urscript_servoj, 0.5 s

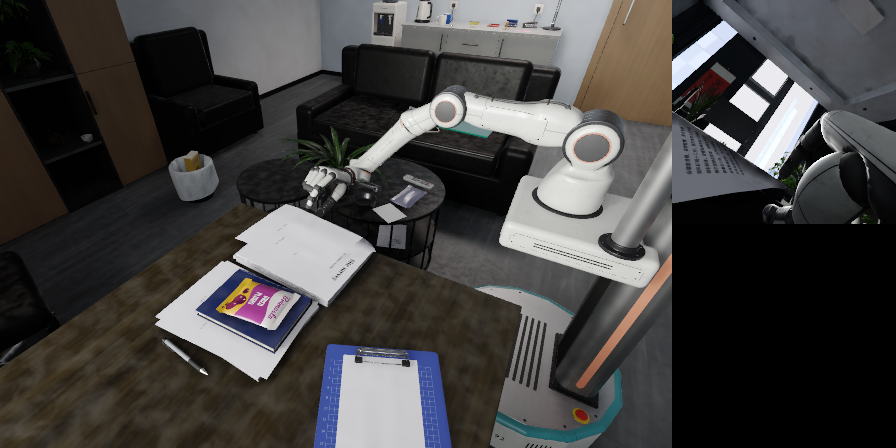R joints 3 81 59 -42 -117 80, 717 258 779, 8 88 -46, 6 46 89, 23, tips 22 36 177, 22 98 178, 9 62 106, -14 57 94, -30 56 84. Torso joints 470. Camera 173 1021 1416, 42 -68 -60, -86 -51 -1
servoj([0.0501, 1.4175, 1.0275, -0.7392, -2.0429, 1.3981])
rq_move(212)
set_thumb([0.022, 0.036, 0.177])
set_index([0.022, 0.098, 0.178])
set_middle([0.009, 0.062, 0.106])
set_ring([-0.014, 0.057, 0.094])
set_little([-0.030, 0.056, 0.084])
set_torso([0.470])

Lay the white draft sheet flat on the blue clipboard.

servoj([0.0609, 1.4422, 1.0207, -0.7764, -2.1842, 1.4505])
set_index([0.021, 0.097, 0.178])
set_middle([0.008, 0.062, 0.105])
set_ring([-0.014, 0.058, 0.093])
